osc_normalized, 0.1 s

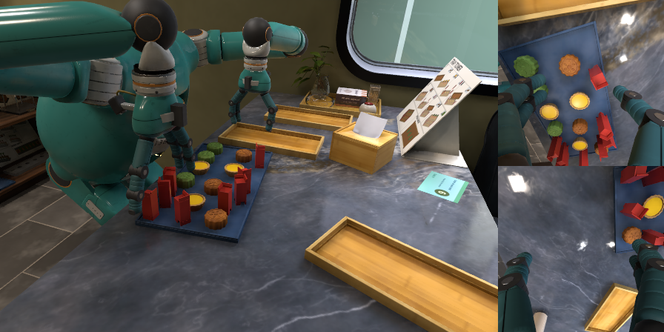R 382 -419 187, 0 0 -100, 0 100 0, 126, tips 0 -75 146, 12 74 147, -12 74 147. L 381 39 135, -1 0 -100, 98 -20 -1, 88, tips 0 52 146, 12 -53 147, -12 -53 147. Base. Camera 667 -840 472, -28 84 -46, 94 33 4

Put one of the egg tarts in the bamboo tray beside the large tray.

[0.000, 0.000, 0.000, 0.000, 0.000, 0.000, -1.00, 0.000, 0.000, 0.000, 0.000, 0.000, 0.000, 0.000, 0.000, 0.000, -0.018, -0.108, -0.003, -0.002, -0.011, -0.091, -0.24, 0.000, -0.019, 0.000, 0.000, 0.009, 0.000, 0.000, 0.009, 0.000, 0.000, 0.000, 0.000]
